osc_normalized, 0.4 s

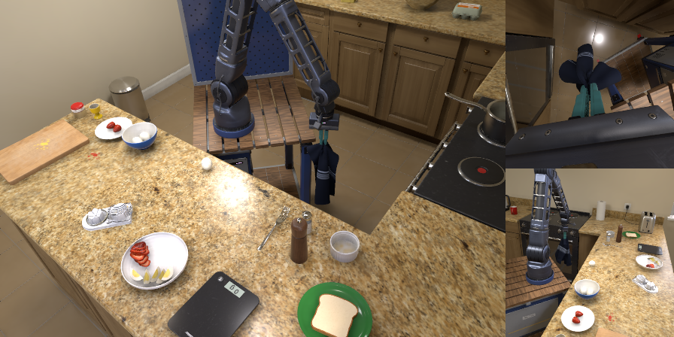R 488 268 964, -1 1 -100, -31 -95 -1, 5. Camera 1718 -60 1965, -75 2 -67, 10 99 -8

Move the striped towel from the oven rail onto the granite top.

[0.164, -0.459, -0.047, 0.001, -0.007, -0.258, 0.88]
